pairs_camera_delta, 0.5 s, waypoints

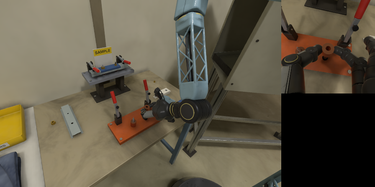R 37 77 678, -53 7 84, 74 -46 50, 23, tips 0 -25 175, 30 95 176, 0 21 177, -30 97 176. Base. Camera 583, 5 -79 -62

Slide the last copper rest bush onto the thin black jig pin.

position x=-2 y=+40 z=+30 grip=-14 thumb thumb_x=+0 thumb_y=+11 thumb_z=-4 index index_x=+0 index_y=+0 index_z=+0 middle middle_x=+0 middle_y=-16 middle_z=-6 ring ring_x=+0 ring_y=+0 ring_z=+0 | base forward=+0 left=+0 turn_left=+0.0
